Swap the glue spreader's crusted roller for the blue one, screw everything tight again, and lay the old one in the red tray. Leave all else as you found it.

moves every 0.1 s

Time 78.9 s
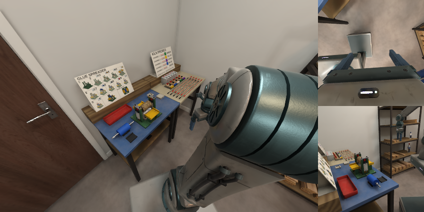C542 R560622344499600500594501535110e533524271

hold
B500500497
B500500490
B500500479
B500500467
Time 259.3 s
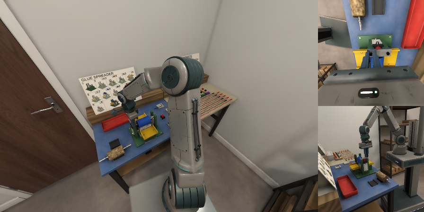C542 R459643363500600500452500588009e517535319

R499500500500560501500
R499500500500560501500
R499500500500561501500
R499500501500561500500
R499500501500561500500
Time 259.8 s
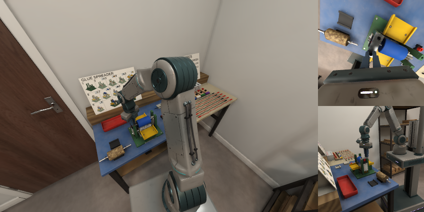C542 R459643363500600500558500581009e511533314

R500500501500561501500e494498495
R500500501501560501500
R500500501501560501500
R500500501500561501500
R500500500500561501500
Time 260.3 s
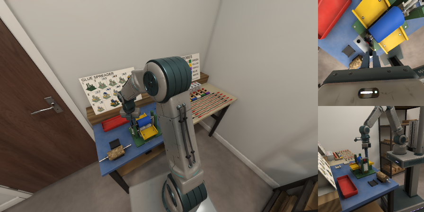C542 R459643363500600500599500483009e507533311

R500500500500561501500
R500500500500561501500
R500500500500561500500
R500500500500560500500
R500500500500560500500
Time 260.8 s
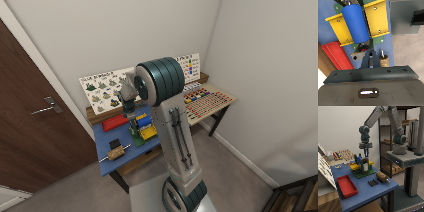C542 R459643363500600500527500404009e502532307

R500500500500561501500
R500500500500557501500
R500500500500536500500
hold
R500500500500502500500
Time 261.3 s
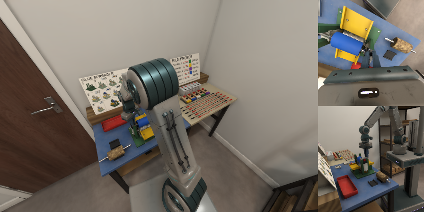C542 R459643363500600500453500412009e499533304

hold
R500500500500496500514
R500500500500475500507
R500500500500452500500
R500500500500441500500
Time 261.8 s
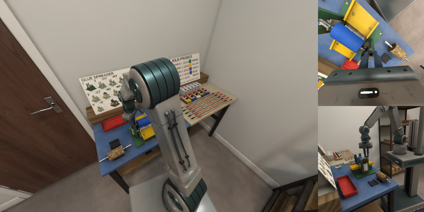C542 R459643363500600500486500401016e500533306

R500500500501439499500
R500500500501439499500e511500507
R500500500500440500500
R501500501499440500500
R500500500500439499500
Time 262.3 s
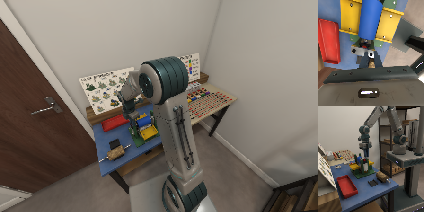C542 R459643363500600500583500444016e505532309

R500499500500439499500
R500499500500439499500
R500500500500439500500
R500501500500439499500
R501500500500440499500
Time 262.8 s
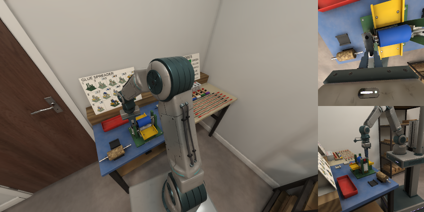C542 R459643363500600500586500552016e510533313

R500500500500440499500
R500500500500439499500
R500500500500439499500e513503511
R500500500500439500500
R501500500500440500500
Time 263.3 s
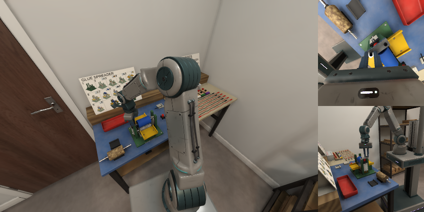C542 R459643363500600500491500600016e516534318

R500500500500440499500
R500500500500439499500
R500500500500439499500
R500500500500439499500
R500500500500440500500
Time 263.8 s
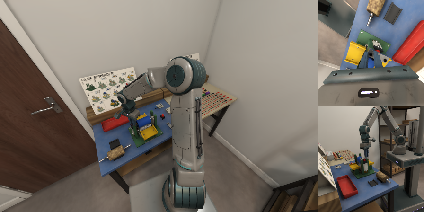C542 R459643363500600500406500535016e522537324

R500500500500448500484
R500500500500489500500
R500500500500534500500
R500500500500557501500
R499500500500561501500
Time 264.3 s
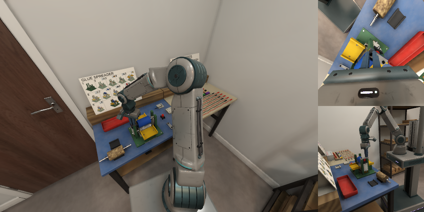C542 R459643363500600500407500538009e522537323

R499500500500561500500
R499500500500561500500
R499500500500560501500
R499500500500560501500e491497492
R499500500500561501500
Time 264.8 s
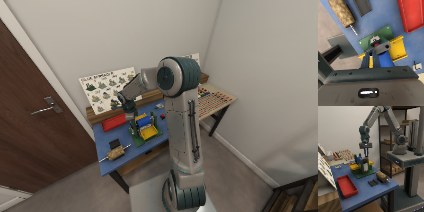C542 R459643363500600500494500600008e515534317

R499500500500561501500
R499500501500561501500
R499500501500561501500
R499500501500560501500
R499500501500560501500
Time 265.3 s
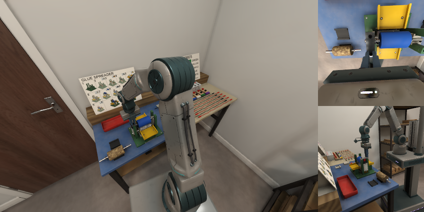C542 R459643363500600500588500548008e509533313

R499500501500561500500
R499500501500561500500
R500500501501561501500
R500500501501561501500
R500500501500560501500
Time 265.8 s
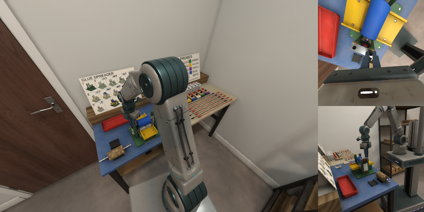C542 R459643363500600500581500442008e505532309

R500500501500560501500
R500500501500561500500
R500500500500561500500
R500500500500561500500e495500495
R500500500501557500500
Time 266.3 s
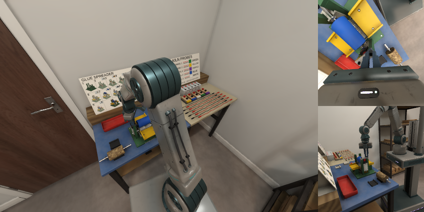C542 R459643363500600500483500401008e501533306

R500500500501536500500
R500500500500513500500
hold
hold
R500500500500475500515
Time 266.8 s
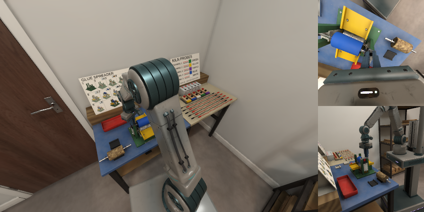C542 R459643363500600500453500412008e499533305

R500500500500450500507
R501500500500440500500
R501500500500439500500
R500500500500439499500
R500500500500439499500
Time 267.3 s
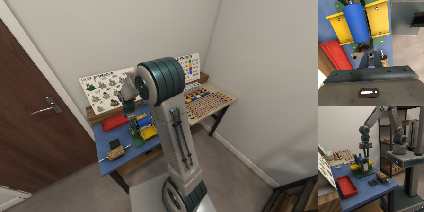C542 R459643363500600500551500414015e503532307

R500500500500439500500
R500499500500439500500
R500499501500440499500
R500500501500439499500
R500500500500439499500
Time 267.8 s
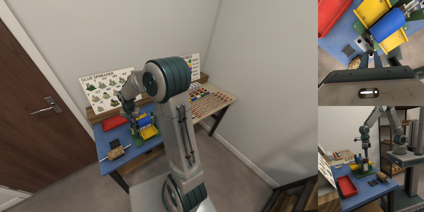C542 R459643364500600500600500509015e507533311

R501500499500439500500e512501509
R500500499500440500500
R500500501500440499500
R500500500500439499500
R500500500500439499500
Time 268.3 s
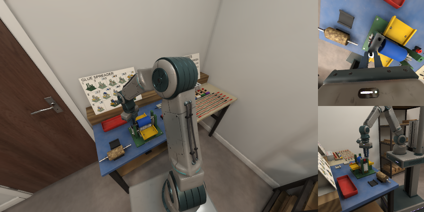C542 R459643363500600500535500594015e513534315

R501500500500439499500
R500500500500439500500
R500500500500440500500
R500500500500440499500e514506513
R500500500500439499500
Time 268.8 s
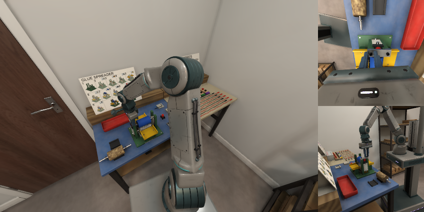C542 R459643363500600500431500572015e519536321

R500500501500439500500
R500500500500440500500
R500500500500448500484
R500500500500489500500
R500500500500534500500
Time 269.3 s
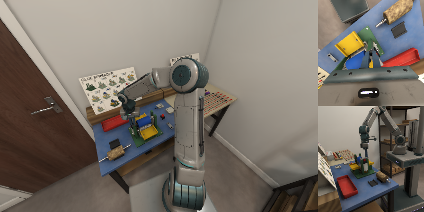C542 R458643363500600500400500497008e525539326

R500500500500557500500
R500500500500561500500
R499500500500561500500
R499500500500561501500
R499500500501561501500
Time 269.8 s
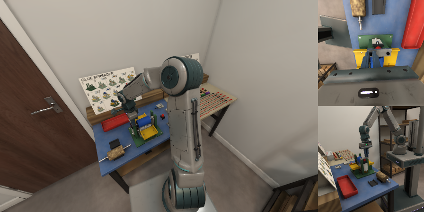C542 R459643363500600500452500587008e517535319

R499500500500561501500
R499500500500560500500
R499500500500560501500
R499500501500561501500
R499500501500561501500
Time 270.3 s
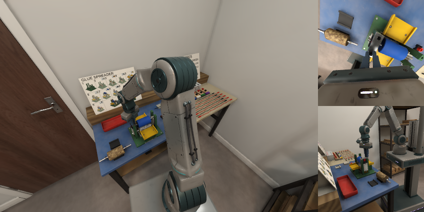C542 R459643363500600500558500582008e511533314

R499500501500561501500
R499500501500561501500
R499500501500561501500e494499495
R499500501500560500500
R500500501500560500500
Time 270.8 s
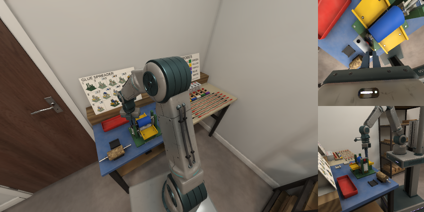C542 R459643363500600500599500483008e506533310

R500500501501561501500
R500500501501561501500
R500500500500561501500
R500500500500561500500
R500500500500561500500
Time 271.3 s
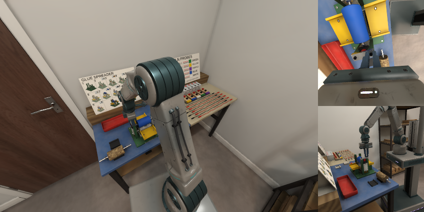C542 R459643363500600500528500404009e502532307

R500500500500561501500
R500500500500557501500
R500500500500536500500
R500500500500514500500
hold
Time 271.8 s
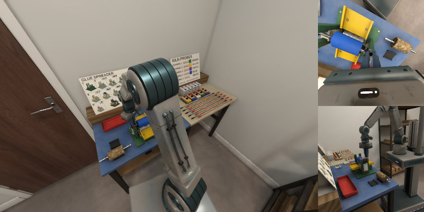C542 R459643363500600500453500412009e499533304

hold
R500500500500499500514
R500500500500499500507
hold
hold
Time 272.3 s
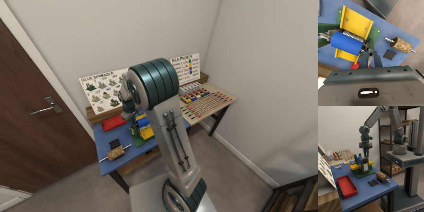C542 R459643363500600500453500412016e499533304

R500499500500498500500
R500493500500489499500
R503487503500478499500
R515488516500463500500
R529493530500451500500
